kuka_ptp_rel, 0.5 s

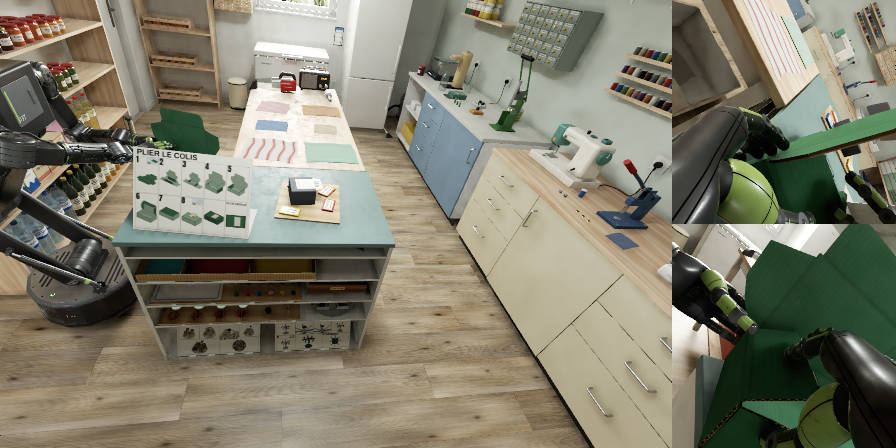R joints 87 42 -112 100 120 -3 -37, 512 -24 940, 22 41 -88, 41 78 47, 96, tips 14 14 125, 22 107 124, 4 143 112, -16 136 106, -36 119 90. L joints 0 19 -24 113 -15 -26 136, 518 93 945, 62 -78 3, -76 -59 27, 65, tips 16 -7 125, 21 -86 125, 4 -88 125, -12 -93 122, -27 -91 108. Torso joints 443. Base. Camera 1001 -1381 1701, 21 75 -63, 98 -17 12

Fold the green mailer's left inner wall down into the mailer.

R: PTP_REL {A1 4.95, A2 -3.56, A3 -4.74, A4 -2.65, A5 0.76, A6 -2.93, A7 3.33}
R: GRIP(95.9)
R: SET_index({index_x -1.1, index_y 13.0, index_z -6.0})
L: PTP_REL {A1 -3.17, A2 -4.52, A3 3.84, A4 -5.80, A5 -7.55, A6 13.21, A7 -1.83}
L: GRIP(64.2)
